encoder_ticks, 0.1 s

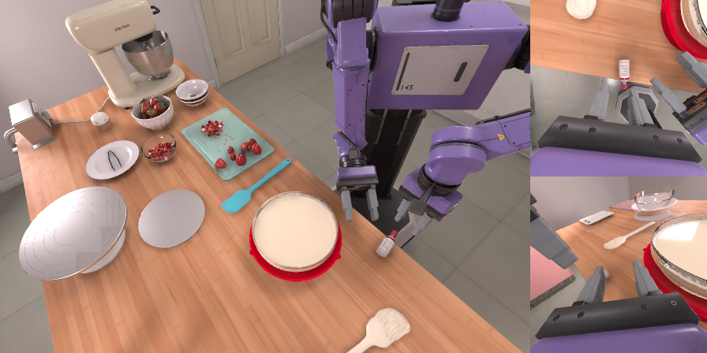R joints 142 4 5 139 -28 81 151, 514 -195 985, 94 15 -31, 16 -99 0, 50. L joints 99 0 86 67 -53 -100 -128, 539 -97 1016, 12 -9 -99, -71 -70 -2, 35. Torso joints 754. Camera 883 -318 1593, -61 -17 -78, -15 98 -10
3664,2093,2110,3631,1728,2966,3761,50,3178,2052,3032,2814,1440,911,593,35,754

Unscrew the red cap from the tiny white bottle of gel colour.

3666,2109,2097,3634,1699,2965,3760,50,3147,2160,3031,3014,1235,1082,656,35,754
